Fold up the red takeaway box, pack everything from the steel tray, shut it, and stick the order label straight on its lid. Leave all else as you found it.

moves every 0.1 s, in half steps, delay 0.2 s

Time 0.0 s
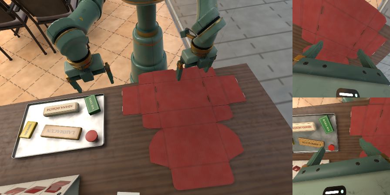C560 R447617331500600500595500531110e448571403 L540625347500600500595500531110e552564418

hold
R500504500 L500504500
R500514500e500514500 L500514500e500514500
R500528500e498532500 L500528502e500532502
R500540502e500542500 L500542502e500544502
R500550502e504542501 L500550500e502544498
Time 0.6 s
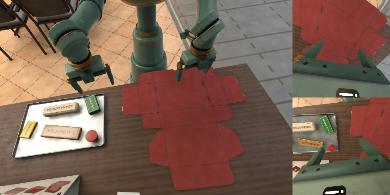C560 R446621331500600500595500531110e448574402 L540629347500600500595500531110e552568418

R500550500e504542501 L500550500e502542498
R500546500e504542501 L500546500e500542500
R500542500e502542500 L500542500e500542500
R500540500e500542500 L500540502e500542500
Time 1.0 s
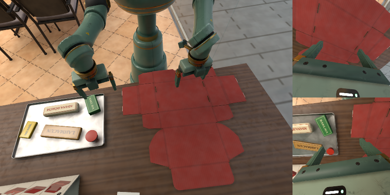C560 R446632331500600500595500531110e449583403 L540640347500600500595500531110e552577418

R500538500e498542500 L500538502e500542500
R500538500e498542500 L500538500e500542500
R500538502e500542500 L500538500e500542500
R500538502e500542500 L500538500e500542500
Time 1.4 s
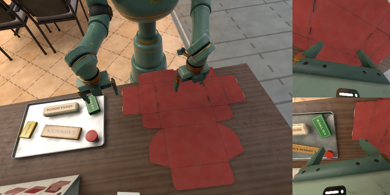C560 R446641331500600500595500531110e448592403 L540649347500600500595500531110e552586418

R502540500e500542500 L500540502e500542500
R500534500e498542498 L500534500e500544502
R500522500e494540497 L500522500e498540502
L500508500
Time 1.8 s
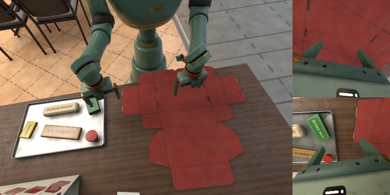C560 R446649331500600500595500531110e448602403 L540657347500600500595500531110e552596418

hold
hold
hold
hold
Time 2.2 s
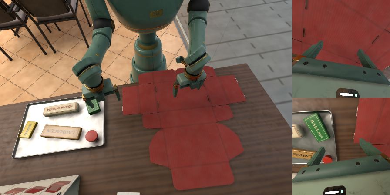C560 R446650331500600500595500531110e448604402 L540658347500600500595500531110e552598418

hold
R500498500e496508499 L500498500e498508502
Re492518499 Le494518501
R500500500e488524496 Le493524503
Re490520497 L500500500e494522501
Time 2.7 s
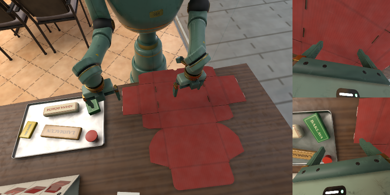C560 R447650331500600500595500531110e447605402 L540658347500600500595500531110e552599418

hold
R500500502
hold
hold
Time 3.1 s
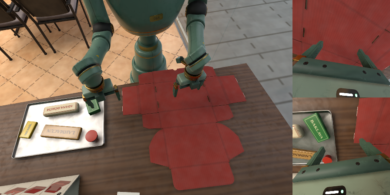C560 R447650330500600500595500531110e446608402 L540658347500600500595500531110e550603418

hold
R500500500
R499500496500496502500
R497502491497492504500
R496504485495488507500
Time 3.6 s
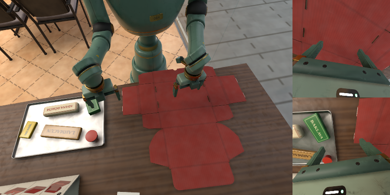C560 R447650331500600500595500531110e446608401 L540658347500600500595500531110e550603418

R497504479492482511500
R496506471490476513500
R495506463490470515500
R496504457487464518500
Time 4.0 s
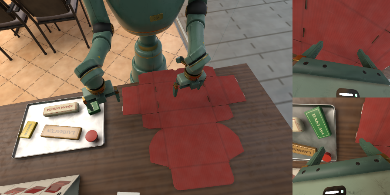C560 R446651327494600495591508542110e446608400 L540658347500600500595500531110e550603418

R499504449485460522500
R505500440482456524500
R510496431480452525500e510498485
R517492424478446527500
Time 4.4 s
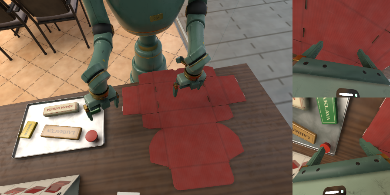C560 R446652316483597483573525563110e447607397 L540658347500600500595500531110e550603418

R526488417475442531500e511496483
R537482413473438532500
R550476410471436534500e511494483
R562470410466434535500e513494484
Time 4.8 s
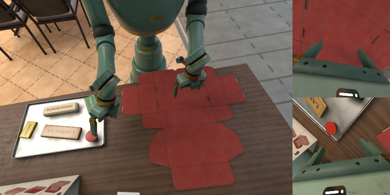C560 R450651299475587458535548580110e449606392 L540658347500600500595500531110e550603418

R580464413464430535500e513492482
R593460419464428537500
R608454427460426539500e509492479
R620452439458426540500
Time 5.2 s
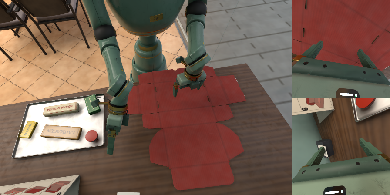C560 R463645282481571432488567573110e451605389 L540658347500600500595500531110e550603418

R632450457456426540500e511490479
R638450472452426537500
R643446489450426537500e509488477
R643438503443426540500
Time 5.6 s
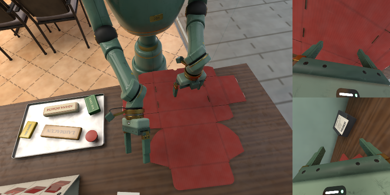C560 R492634268512541409432570522110e454602382 L540658347500600500595500531110e550603418

R647420516435424543500
R649406532426422548500
R644402550417418552500
R633416568415416558500
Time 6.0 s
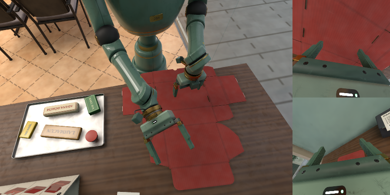C560 R523619270554511416420540454110e456598375 L540658347500600500595500531110e550603418

R613446582416416564500
R584484587419418567500e499454441
R550518584427422568500
R517544573435426569500e499454451
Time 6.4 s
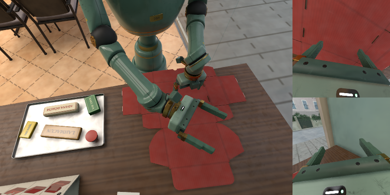C560 R550605285591503459463466414110e456589363 L540658347500600500595500531110e550603418

R482560554441430570500
R453568533447436571500e500454460
R429566516455442570500
R411558499461448569500
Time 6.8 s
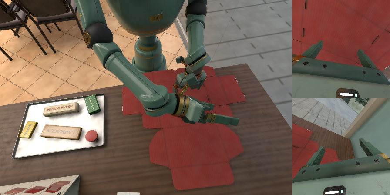C560 R551615299591542499533428439110e455580353 L540658347500600500595500531110e550603418

R399548483466456566500
R395534474471462562500e501464478
R396522468475468557500
R404510468480472552500
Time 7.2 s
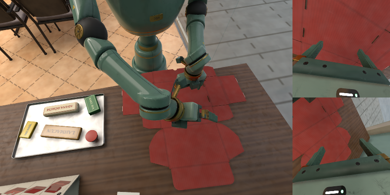C560 R532627297558581509581444480110e454572347 L540658347500600500595500531110e550603418

R412502469485478546500
R425496471488484539500
R439494477489488531500
R454492483493492523500
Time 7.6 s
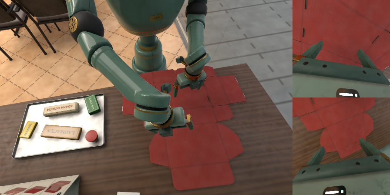C560 R512629290525597505597475503110e454566344 L540658347500600500595500531110e550603418

R473494490496494514500
R488496496
R498498500500500502500
hold
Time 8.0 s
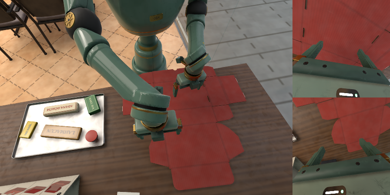C560 R504628287511599501599489509110e454564343 L540658347500600500595500531110e550603418

hold
hold
Le521502497
Le548498489
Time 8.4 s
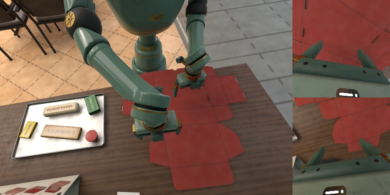C560 R503628287510599501599490509110e454564343 L540658347500600500595500531110e550603418

Le565492483
Le570486478
Le568480476
Le565472471
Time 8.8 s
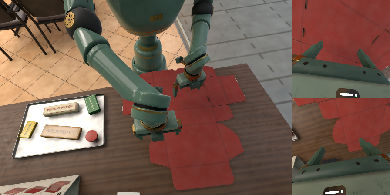C560 R504628287510599501599490509110e454564343 L540658347501600500595499531110e563601415

Le562466467
Le558464464
Le552460463
Le546454460
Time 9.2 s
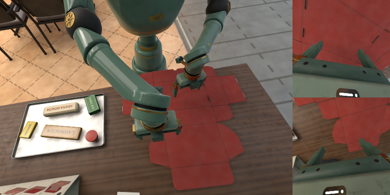C560 R503628287510599501599490509110e454564343 L540658347501600500595499531110e576595409

L498498500e538450459
Le524464471
L502498502
hold
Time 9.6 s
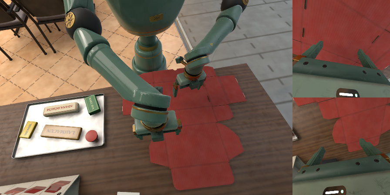C560 R503628287510599501599490509110e454564343 L540658347501600500595499531110e583586402

hold
hold
hold
R500504500e504512503
R500512500e503524505 L500498500e507506495
